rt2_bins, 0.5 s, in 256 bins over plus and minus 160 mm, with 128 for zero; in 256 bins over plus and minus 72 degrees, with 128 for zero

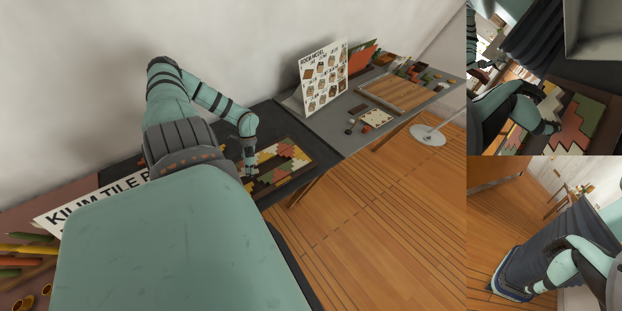R 253 -232 65, 0 0 -100, -98 22 0, 65, tips 13 1 105, 18 78 105, 3 78 105. L 208 353 64, -2 1 -100, 23 97 1, 47, tips 12 -9 104, 18 -68 105, 3 -68 105. Base. Head 66 54. Camera 50 68 636, 19 54 -82, 91 -41 -5

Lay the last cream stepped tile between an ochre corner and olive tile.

0 128 128 128 128 128 128 51 128 128 128 128 128 128 128 128 128 135 78 123 128 128 158 153 128 128 128 128 128 128 128 128 128 128 128 128 128 128
